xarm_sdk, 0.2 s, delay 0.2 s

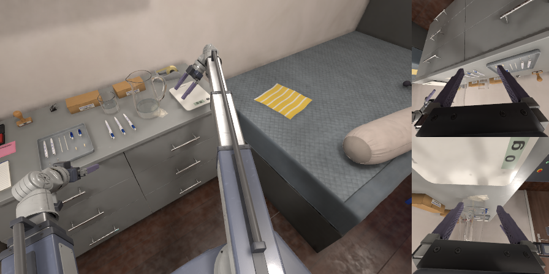R 823 -411 87, 6 72 -69, -100 9 1, 80. L 617 95 84, 63 -32 -71, 45 89 0, 80. Camera 27 -44 712, 56 -37 -74, -55 -84 0
right.set_servo_cartesian([823.0, -410.9, 86.5, 179.5, 46.1, -95.5])
right.set_gripper_position(849)
left.set_servo_cartesian([616.7, 95.1, 84.1, 180.0, 45.1, 153.2])
left.set_gripper_position(850)

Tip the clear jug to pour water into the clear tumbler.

finish()
